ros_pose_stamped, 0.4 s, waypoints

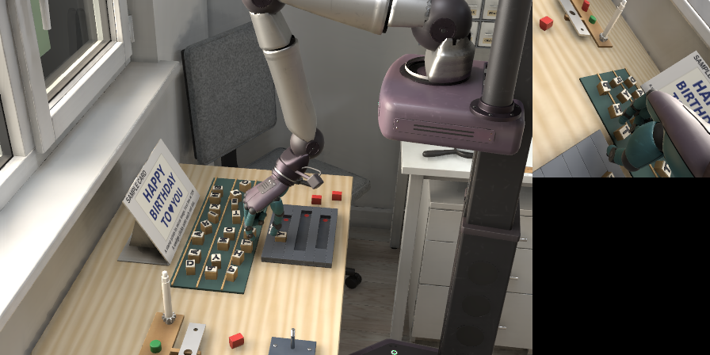R 392 112 62, 0 -1 -100, 77 63 0, 22, tips 15 21 124, 15 73 125, 7 44 74, -10 40 66, -22 39 59. Base. Camera 11 1352 986, 25 -82 -51, -96 -29 0
pose: {position: {x: 0.3920, y: 0.1119, z: 0.0619}, orientation: {x: 0.428, y: 0.904, z: -0.002, w: 0.002}}
gripper: {position: 0.0222}
thumb: {thumb_x: 0.0150, thumb_y: 0.0210, thumb_z: 0.1243}
index: {index_x: 0.0147, index_y: 0.0728, index_z: 0.1250}
middle: {middle_x: 0.0067, middle_y: 0.0435, middle_z: 0.0738}
ring: {ring_x: -0.0097, ring_y: 0.0402, ring_z: 0.0663}
little: {little_x: -0.0215, little_y: 0.0393, little_z: 0.0594}
base: {forward: 0.0000, left: 0.0000, turn_left: 0.000}

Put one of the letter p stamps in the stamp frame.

pose: {position: {x: 0.4157, y: 0.1661, z: 0.0629}, orientation: {x: 0.192, y: 0.981, z: -0.002, w: -0.002}}
thumb: {thumb_x: 0.0150, thumb_y: 0.0212, thumb_z: 0.1243}
index: {index_x: 0.0146, index_y: 0.0728, index_z: 0.1250}
middle: {middle_x: 0.0067, middle_y: 0.0435, middle_z: 0.0739}
ring: {ring_x: -0.0097, ring_y: 0.0403, ring_z: 0.0665}
little: {little_x: -0.0214, little_y: 0.0393, little_z: 0.0595}
base: {forward: -0.0001, left: 0.0002, turn_left: 0.000}
